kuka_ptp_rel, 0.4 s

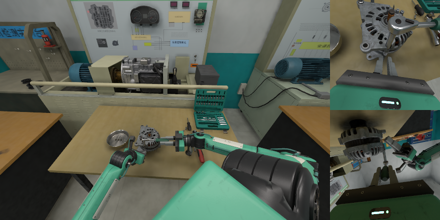R joints -30 54 4 111 -28 30 73, 467 -353 155, 71 70 -10, -70 72 1, 21. L joints 34 -3 -62 82 -149 55 -3, 531 -253 70, 29 -65 -70, -91 -41 1, 13. Torso joints 680. Camera 117 -60 734, 59 -52 -61, -67 -75 0

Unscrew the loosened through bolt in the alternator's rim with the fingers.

R: PTP_REL {A1 -2.50, A2 -1.71, A3 0.94, A4 3.31, A5 -0.60, A6 -5.64, A7 -0.48}
R: GRIP(0.0)
L: PTP_REL {A1 -0.06, A2 0.07, A3 -0.02, A4 0.25, A5 -0.09, A6 0.07, A7 0.08}
